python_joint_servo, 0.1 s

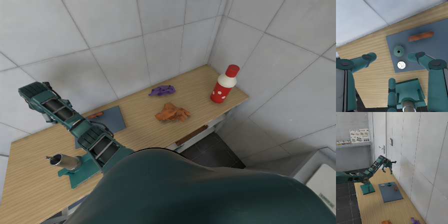R joints -38 56 66 11 -68 165, 597 427 213, 20 17 -97, -58 -77 -25, 77, tips 0 -47 152, 40 23 152, -41 23 152. Torso joints 635. Base. Camera 97 -22 717, 52 -18 -84, -32 -95 0
arm.servo_j([-0.659, 0.984, 1.147, 0.187, -1.191, 2.879])
arm.gripper.move(0.077)
arm.move_thumb(0.000, -0.047, 0.152)
arm.move_index(0.040, 0.023, 0.152)
arm.move_middle(-0.041, 0.023, 0.152)
torso.move(0.635)
base.move(0.000, 0.000, 0.000)

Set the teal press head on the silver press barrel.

arm.servo_j([-0.660, 0.993, 1.149, 0.186, -1.202, 2.882])
arm.move_index(0.041, 0.023, 0.152)
arm.move_middle(-0.041, 0.024, 0.152)
torso.move(0.607)
